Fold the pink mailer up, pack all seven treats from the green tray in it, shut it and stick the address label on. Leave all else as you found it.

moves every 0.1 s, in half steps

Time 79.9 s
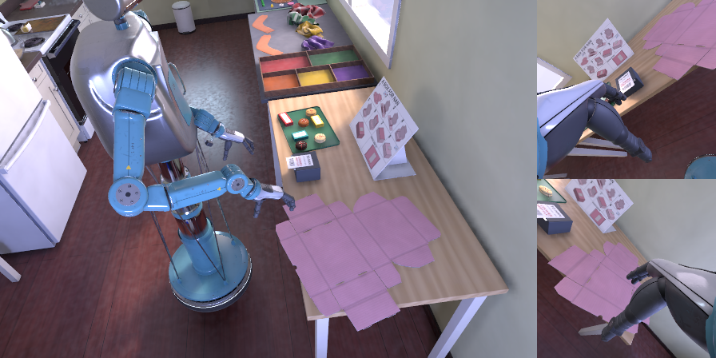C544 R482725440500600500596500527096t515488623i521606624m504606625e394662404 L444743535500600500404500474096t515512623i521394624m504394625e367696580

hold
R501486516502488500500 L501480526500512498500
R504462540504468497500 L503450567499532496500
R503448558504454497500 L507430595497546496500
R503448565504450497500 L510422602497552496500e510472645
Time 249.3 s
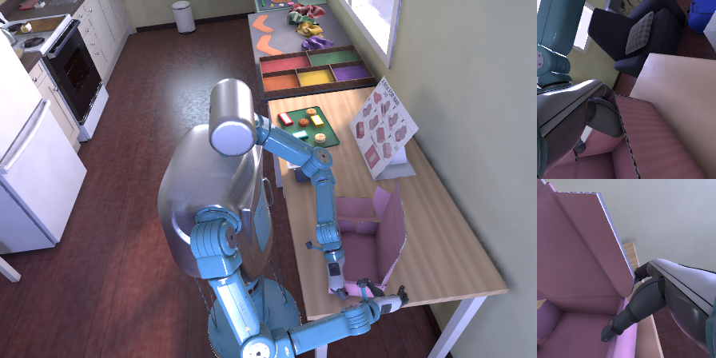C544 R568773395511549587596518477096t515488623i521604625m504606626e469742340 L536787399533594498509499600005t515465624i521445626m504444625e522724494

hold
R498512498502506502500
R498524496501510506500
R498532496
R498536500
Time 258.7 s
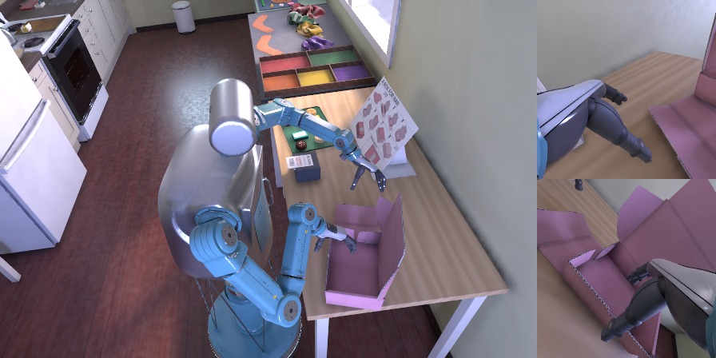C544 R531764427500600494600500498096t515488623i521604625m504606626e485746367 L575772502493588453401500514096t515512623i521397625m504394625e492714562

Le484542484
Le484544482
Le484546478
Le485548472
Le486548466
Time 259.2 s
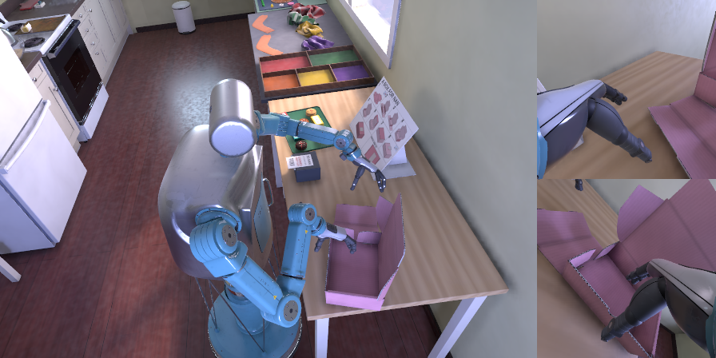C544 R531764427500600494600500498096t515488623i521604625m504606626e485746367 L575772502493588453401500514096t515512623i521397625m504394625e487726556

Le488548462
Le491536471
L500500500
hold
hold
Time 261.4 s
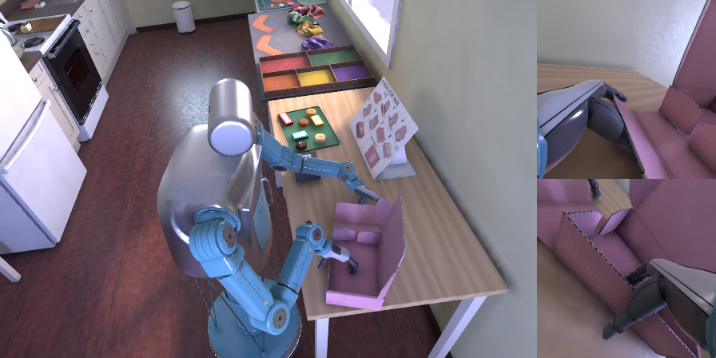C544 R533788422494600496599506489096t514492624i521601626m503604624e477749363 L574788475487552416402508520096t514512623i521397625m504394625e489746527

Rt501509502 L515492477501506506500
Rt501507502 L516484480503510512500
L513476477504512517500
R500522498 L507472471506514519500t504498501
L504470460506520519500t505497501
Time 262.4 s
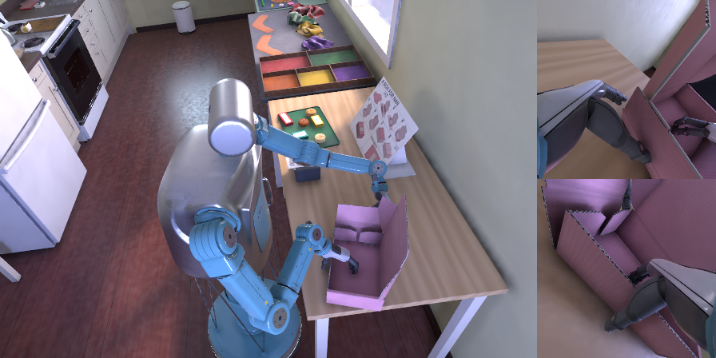C544 R534788422495600495599504489088t515499626i521599626m503604624e477749363 L575775455443550435418467547096t514514622i521397625m504394625e514732516

L485484456520496524500
Rt500502500i500499501m502496501 L471486473514472520500t507496502
L470490483507458511500t508499501
L476496481504454500500t509502500
L477504475501458490500t511505499
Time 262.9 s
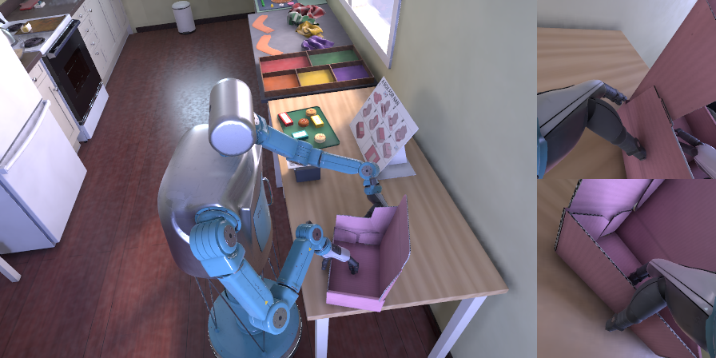C544 R534788422495600495599504489086t513500626i519598626m503603625e477749363 L570772449455552427414454521096t507507624i521397625m504394625e508736522

L471510469500464480500t515505499
L471516469501472472500t517503500
Rt502501500m502498501 L475520471503480470500t518500500
Rt502500500i502501500m502499501 L481518474504486480500t515499500
Rt502499500 Lt510498500
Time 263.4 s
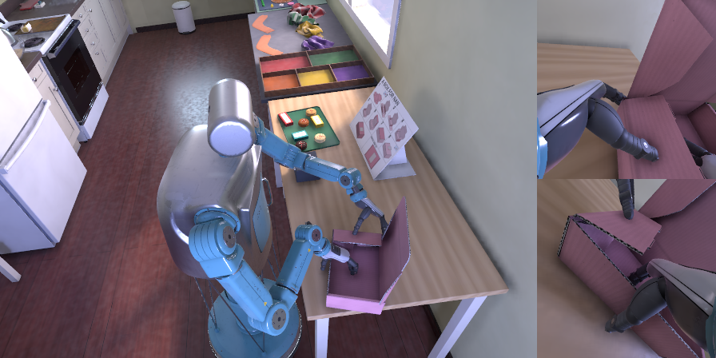C544 R534788422496600495599504489087t514499625i520599626m502602624e476749363 L566773445477558422404471506096t526515621i521395625m504394625e496743527

Rt501498500i501502500 Lt502496501
Rt501498500m502500501 Lt499495502
Ri501502499 L501508494500498498500t497494502
Rt501502500m502499501 L500508496t496494502
Rt501504501i501500500 Lt496493502i500498500
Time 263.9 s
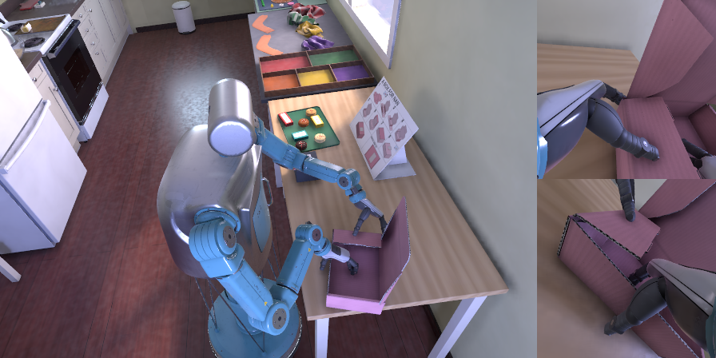C544 R534788422495600495599504489089t514496625i520598626m502602624e477749363 L566774444479558422404472505096t525515621i521395624m504394625e495743527

Rt501505501m502498501 Lt495493502
R498520502t501503501m502499502 Lt495492502
Rt501501500i501502499 Lt495493501
Rt501500500m502500501 Lt496494501
R494500501t501499500i501503499m502500501 Lt495495501i500501501
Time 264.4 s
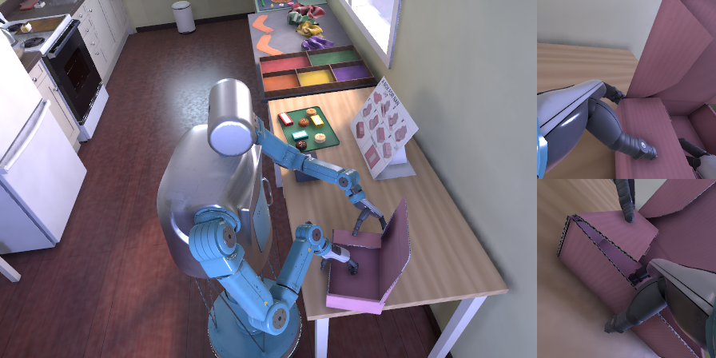C544 R534788422495600494599504489088t514498625i520598627m503602624e477749363 L566774444479558422404472505096t523513621i521393624m504394625e495744527

R484460502t501496500i501505499m502502501e516494502 Lt493495501
R491424507510504499500t501492499i501507498m501503501e516492500 Lt496494502
R518412516529512475500t500491498i501508498m500504500e501496494 Lt492493502
R541434535542514462500e484504496 Lt496493502
R546468559544506461500e479510506 Lt492493502
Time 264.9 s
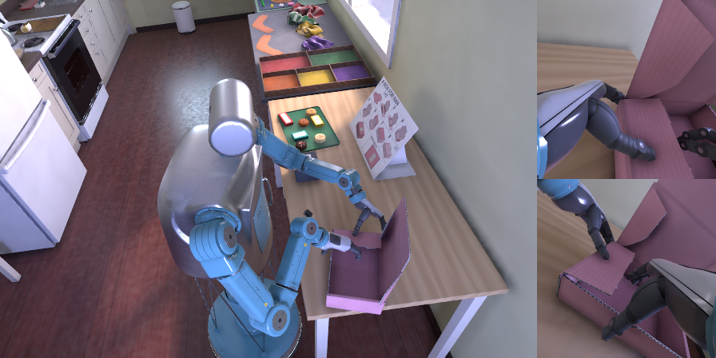C544 R538771428513598516598490481096t515488623i521605624m504606625e477749362 L566774444479558421404472505096t521514621i521394624m504394625e495744527

R535498564535500470500e479510510 Lt497494502
R516524542518498484500
R503532525i503501500 L500508500504510504500t496494502
R500534514 L507504507504530517500t500495502
R501528510i504500500 L514498518504550515500t500496501
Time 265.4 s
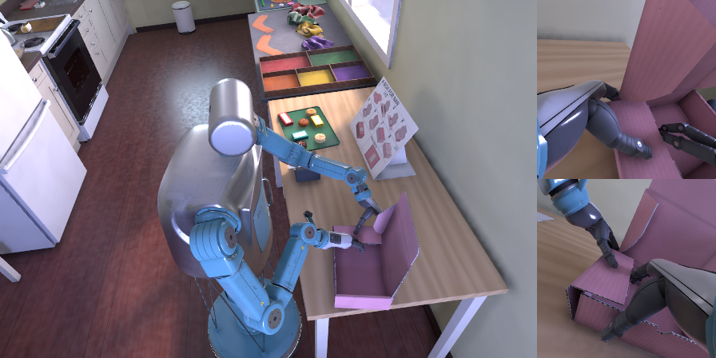C544 R542777436523594527596482480096t515487623i520606624m504606625e473751365 L567774446463558427409464519096t518509622i521394624m504394625e500740527

R499524508 L517496526504564498500t500499501
R499516506i503500500 L507502525496554477500t498503501
R499512506 L494514515482526462500
R499508506 L485524506474500459500t496503500
R499508506i499503499 L484528500483488468500t496500500
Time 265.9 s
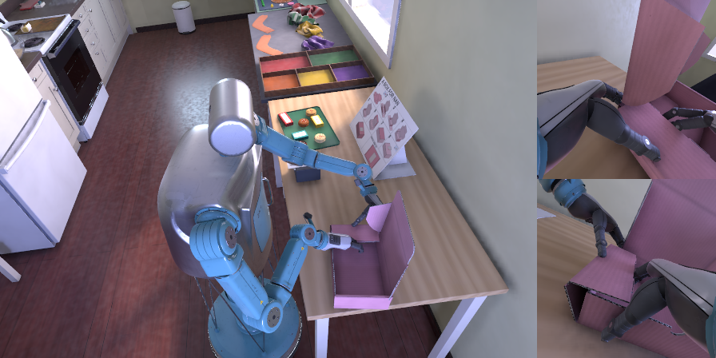C544 R542781438523594527596482481096t515487623i523603625m504606625e472752366 L568774450459560432411490545096t529517621i521395624m504394625e504738525

R502508504i498503499 L485528494492486481500t490496501
R503510506t501501500i498503499 L485526490t487494503
R505514511500500502500i499502499 L489520493499496492500t483491504
R504518519501500506500t501502501 Lt480490504
R505518527501500508500 Lt478488504
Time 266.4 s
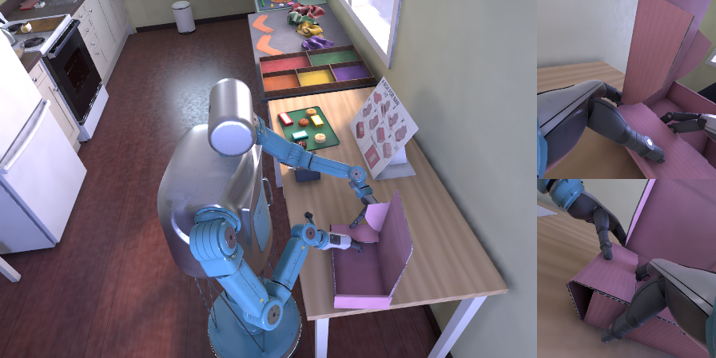C544 R542783440520594528597485480096t515485622i519606624m504606625e472752368 L567775450463560429409494542096t531520620i521395624m504394625e499741527

R503518532501498508500i502501500 Lt476486504
R504520539501498510500t501505502e519500530 Lt476484504
R506516541501498512500t501506502 Lt476481505
R504516539499498514500t501506502i504499501 Lt474477505
R497528532498496518500t501507502 Lt474472505
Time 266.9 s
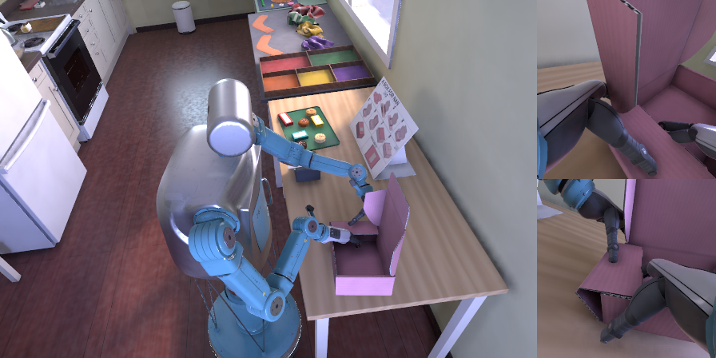C544 R541784448513594532597494479096t516486623i519608623m504606625e474752374 L567774451462560430410493543096t515526617i521395624m504394625e500740527

R491536525498496520500i505498501 Lt479469506
R492540515498496522500t499505501i505498501 Lt483465507
R495538508498496520500i504498501 Lt485462508
R498538504i503497501 Lt487459508
R497536506t499502500m497495502 Lt488457508i500499500
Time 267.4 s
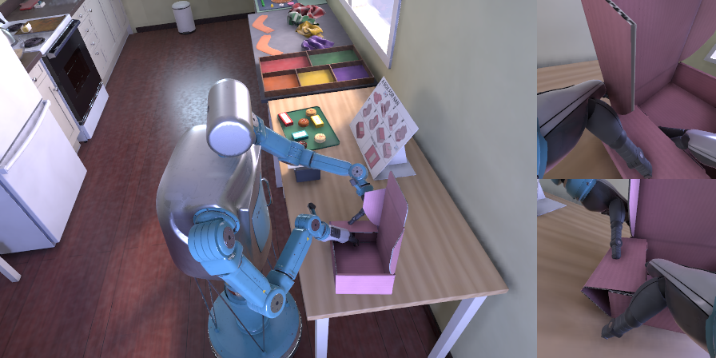C544 R539786450506594534598502478096t516490623i523606624m507610623e475752377 L567774451461561431410492543096t510525617i521394624m504394625e501740527

Rm496495503 Lt490454508
Ri501499500m496494503 Lt491453508
Rt499502500m496494504 Lt492454508
Ri500500501m495493504 L498530484t492454508
Rm495492504 Lt493455508
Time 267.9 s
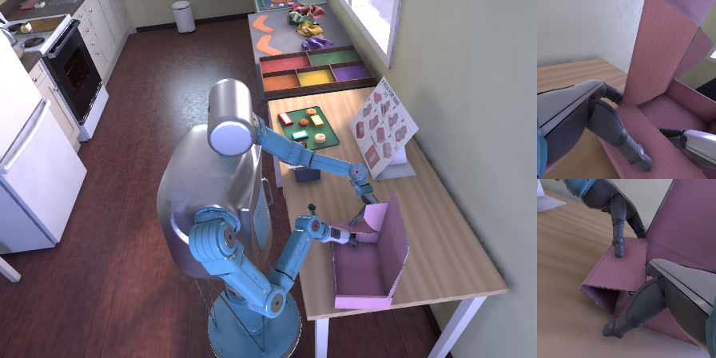C544 R539787450506594533598502479096t515492623i523605624m505609625e475753377 L566775451461561431410491543096t512520619i521395624m504394625e500740528

Rt500499501i499500500m496491503 Lt493459507
Rt500498500 Lt493460507i500499500
Rm496491503
Rt501499499i500502499m497490503 Lt494461507
Ri500503499
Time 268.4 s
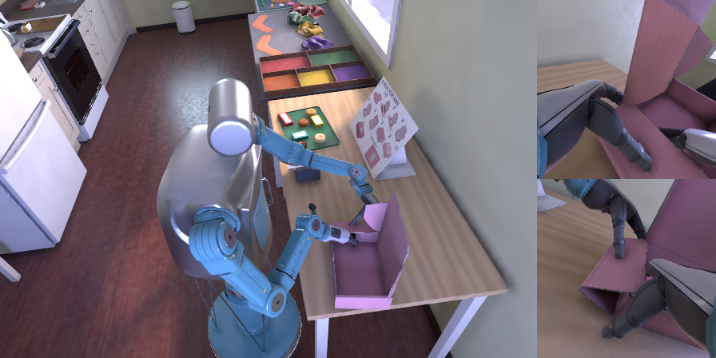C544 R539787450505595532598502479096t515490623i521602625m504609625e475752378 L566775451461561431410492543096t512520620i521394624m504394625e500740528

Rt501500499i500504498m497490503
Rt501502500i501505498m497489503 Lt494462507
Rt501503501 Lt495462507
Ri501505498m497488503
Lt495462507
Rt500501500i502505498m497487502 Lt495462507
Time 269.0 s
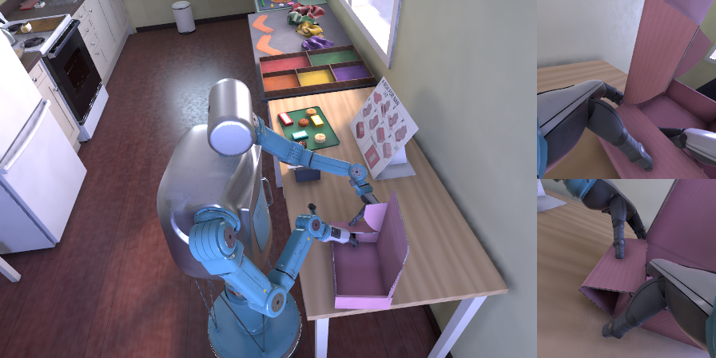C544 R539787450506595532598501479096t516492623i521605624m504609625e475752377 L566775452461561431410493544096t513520620i521394624m504394625e500740528

Ri502505498
Rt499500500 Lt496462507
Rm497486502
hold
Rm498486503
Rm498485503
hold
Lt496463507
Rt500501500m498484503
Ri501503499
Rm498483503 Lt496463507
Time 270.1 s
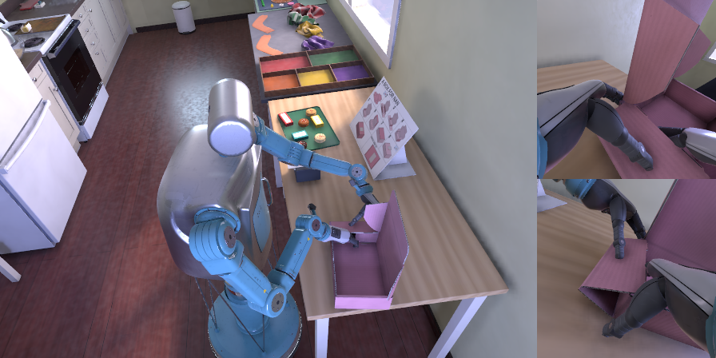C544 R539787450506595532598501479096t516492623i521607624m504608625e475752377 L566775452461561431410493544096t514520620i521394624m504394625e500740528

hold
L498522480497492492500
Rm498482503 Lt497463507
Ri500499500
hold
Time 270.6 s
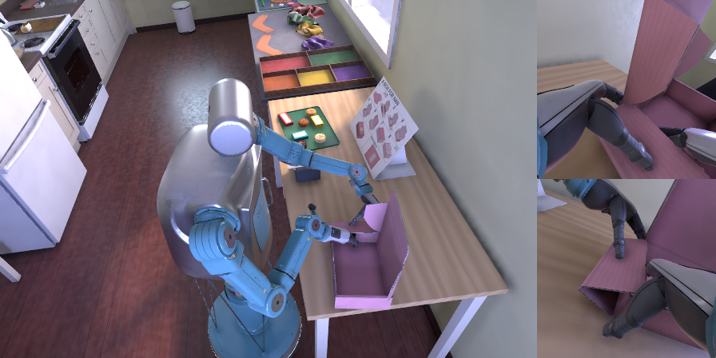C544 R539787450506595532598501479096t516492623i521607623m504608625e475752377 L567775452461561431410493544096t514520620i521394624m504394625e500740528

Ri500498501m498481503
hold
hold
Rm498480502
Ri501499500
hold
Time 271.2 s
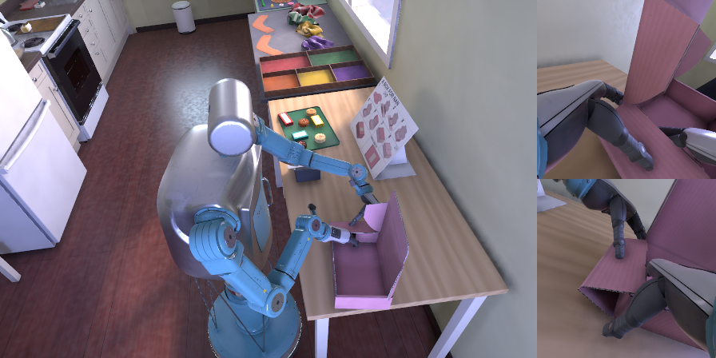C544 R540787450506595532598501479096t516492623i521606624m504608625e475752377 L567775452461561431410493544096t514520620i521394624m504394625e500740528

Ri502500500
Rm498480502
hold
Rm498480503
Lt497463507
hold
Rm498480502
hold
Ri501501499m498479502
hold
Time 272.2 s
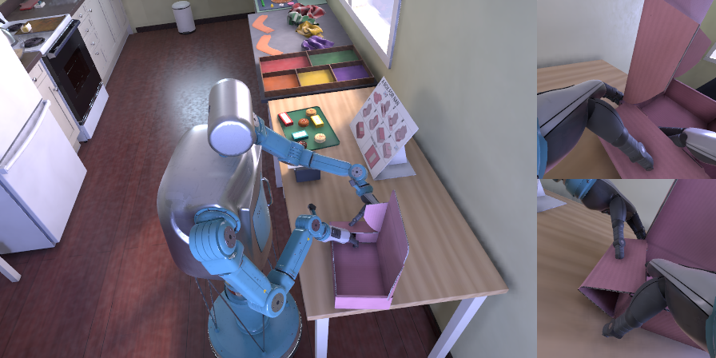C544 R540787450506595532598501479096t516492623i521605624m504607625e475752377 L567775452461561431410493544096t514520620i521394624m504394625e500740528

hold
Ri501500500
Ri500497501
Ri500495502
Ri500494502
Ri501495501
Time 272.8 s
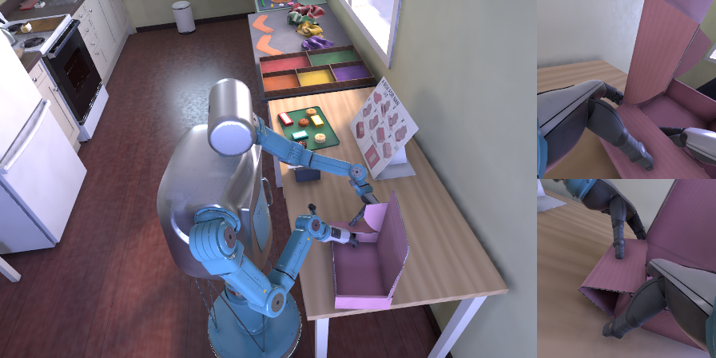C544 R540787450506595532598501479096t516492623i521601625m504606625e475752377 L567775452461561431410493544096t514520620i521394624m504394625e500740528

Ri501496501 Lt498463507
Ri501497501
Ri501496501
hold
Ri501498500 L496522481t497463507
Ri501498501m498481503
Ri501497501
hold
Ri501499500m498482502
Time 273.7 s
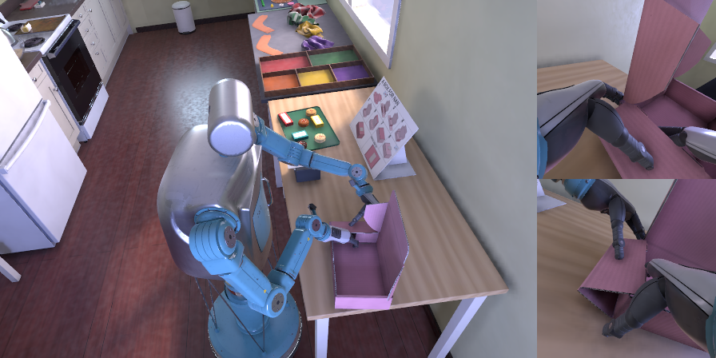C544 R540787450506595532598501479093t516493623i520596627m504605626e475752377 L567775452461561431410493544096t515519620i521394624m504394625e500740528

Ri501500500
Ri501501500m498483502
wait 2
Ri502501500m498483502
Rm498484502
hold
Ri502502499
hold
Ri501502499m498484502
Ri501501500m498485502
Ri501499501
hold
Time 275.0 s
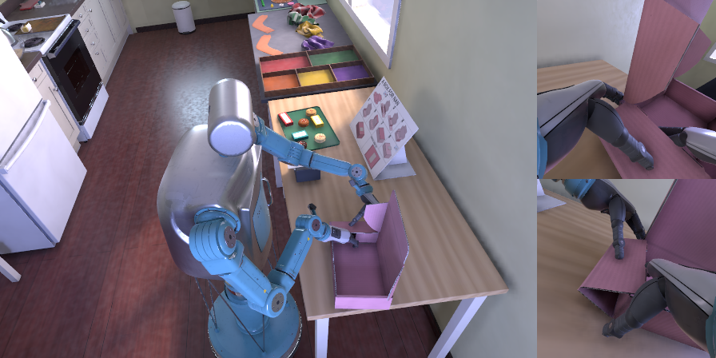C544 R540787450506595532598501479094t516493623i521598626m504606626e475752377 L567775452462561431410493544096t515519620i521394624m504394625e500740528

Ri501500500 Lt496463507
hold
Ri501501499m497485501
R492522503 L498518482
R492518499m497486502 L498510484
R493512493i501500500 L502502486
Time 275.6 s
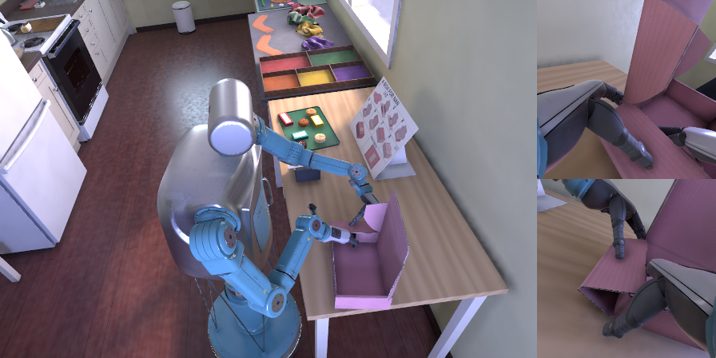C544 R539787450505595532598502479095t516493623i521599625m504606625e475752377 L566775452461561431410493544096t514518621i521394624m504394625e500740528

R493504489i501499501 L505496488t497465506
R493496487t500498500i501498501 L506490497
R496490485t499496500i500497501m498490501 L505484507
R496488477494494503500t500496500m499496500 L504478515t496485501
R494490465482484498500t500497500i500505499m501508499 L506472519t498497500
